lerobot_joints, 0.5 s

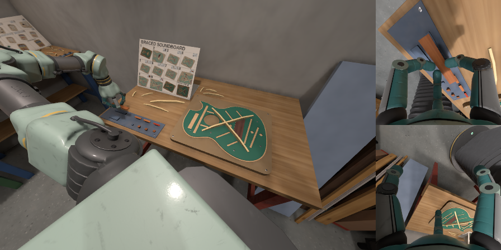R joints 122 66 -99 131 -107 119 95, 332 -298 220, 0 0 -100, -35 94 0, 142, tips 0 -82 147, 71 41 147, -71 41 147. L joints 56 113 -80 90 -100 81 -27, 177 699 60, 0 0 -100, 94 35 0, 17, tips 0 22 134, 11 -9 131, -10 -8 130. Torso joints 359. Base. Head 45 50. Camera 77 57 529, 45 45 -77, 71 -71 0
{"right_j1.pos": 122.5, "right_j2.pos": 66.2, "right_j3.pos": -99.3, "right_j4.pos": 131.3, "right_j5.pos": -107.1, "right_j6.pos": 119.0, "right_j7.pos": 94.8, "right_grip.pos": 100, "right_thumb_x.pos": 0.0, "right_thumb_y.pos": -81.8, "right_thumb_z.pos": 146.7, "right_index_x.pos": 70.7, "right_index_y.pos": 40.8, "right_index_z.pos": 146.7, "right_middle_x.pos": -70.8, "right_middle_y.pos": 40.8, "right_middle_z.pos": 146.7, "left_j1.pos": 55.5, "left_j2.pos": 112.8, "left_j3.pos": -79.5, "left_j4.pos": 90.2, "left_j5.pos": -99.7, "left_j6.pos": 81.3, "left_j7.pos": -26.6, "left_grip.pos": 12, "left_thumb_x.pos": 0.0, "left_thumb_y.pos": 22.4, "left_thumb_z.pos": 133.5, "left_index_x.pos": 11.3, "left_index_y.pos": -8.5, "left_index_z.pos": 130.7, "left_middle_x.pos": -9.6, "left_middle_y.pos": -8.4, "left_middle_z.pos": 130.2, "t1.pos": 358.7, "forward.pos": 0.0, "left.pos": 0.0, "turn_left.pos": 0.0, "pan.pos": 45.0, "tilt.pos": 49.9}

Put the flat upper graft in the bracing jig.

{"right_j1.pos": 122.4, "right_j2.pos": 66.2, "right_j3.pos": -99.3, "right_j4.pos": 131.4, "right_j5.pos": -107.1, "right_j6.pos": 118.9, "right_j7.pos": 94.8, "right_grip.pos": 100, "right_thumb_x.pos": 0.0, "right_thumb_y.pos": -81.8, "right_thumb_z.pos": 146.7, "right_index_x.pos": 70.7, "right_index_y.pos": 40.7, "right_index_z.pos": 146.8, "right_middle_x.pos": -70.7, "right_middle_y.pos": 40.7, "right_middle_z.pos": 146.8, "left_j1.pos": 51.5, "left_j2.pos": 107.3, "left_j3.pos": -64.4, "left_j4.pos": 111.3, "left_j5.pos": -111.0, "left_j6.pos": 88.5, "left_j7.pos": -29.9, "left_grip.pos": 1, "left_thumb_x.pos": 0.0, "left_thumb_y.pos": 16.6, "left_thumb_z.pos": 130.0, "left_index_x.pos": 10.6, "left_index_y.pos": -6.1, "left_index_z.pos": 129.4, "left_middle_x.pos": -9.2, "left_middle_y.pos": -4.7, "left_middle_z.pos": 129.2, "t1.pos": 359.2, "forward.pos": 0.0, "left.pos": 0.0, "turn_left.pos": 0.0, "pan.pos": 45.0, "tilt.pos": 49.9}
